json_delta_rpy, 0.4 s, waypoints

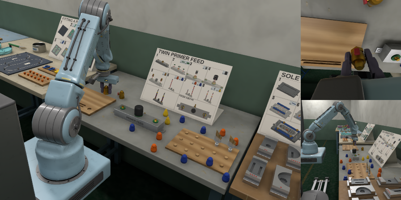R 529 242 77, 0 0 -100, 30 -95 0, 30. Base. Camera -342 -562 662, 76 45 -47, 54 -84 7

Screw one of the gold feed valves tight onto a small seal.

{"arm": {"position": {"x": -8.7, "y": -15.2, "z": 20.5}, "rotation": {"roll": 0.0, "pitch": 0.0, "yaw": 26.0}, "grip": 0.29}, "base": {"forward": 0.0, "left": -0.1, "turn_left": 0.0}}
